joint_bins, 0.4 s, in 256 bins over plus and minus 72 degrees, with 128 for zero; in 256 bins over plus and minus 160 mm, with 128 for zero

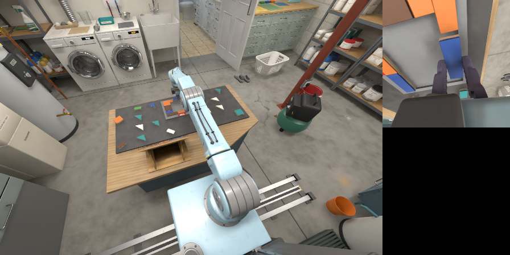R joints 0 78 -3 32 -19 78 -113, 796 -5 55, 7 -1 -100, 100 0 7, 24. Torso joints 595. Base. Camera 10 161 744, 57 -19 -80, -32 -95 0

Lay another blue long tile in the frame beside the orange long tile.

128 130 128 128 128 126 129 64 128 128 128 128
